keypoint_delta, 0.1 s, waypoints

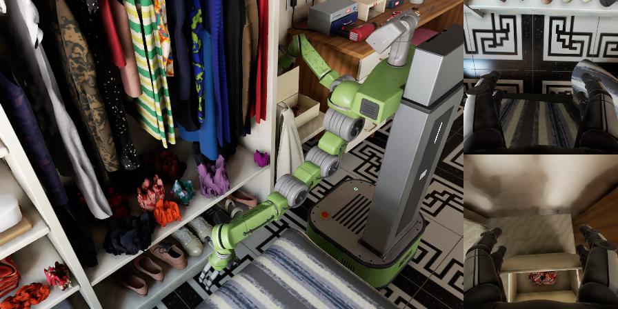R 209 1032 1931, -35 84 43, 77 0 63, 126, tips 18 -71 146, 18 71 147, -18 71 147, -18 -71 147. L -100 1247 831, -13 98 14, 75 0 67, 126, tips 18 74 147, 18 -74 147, -18 -74 147, -18 74 147. Camera 1262, -3 64 77, 100 5 0

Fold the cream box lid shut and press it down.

R551510445521515482513515477t500500501i500500500r500500500 L500500500r500500500
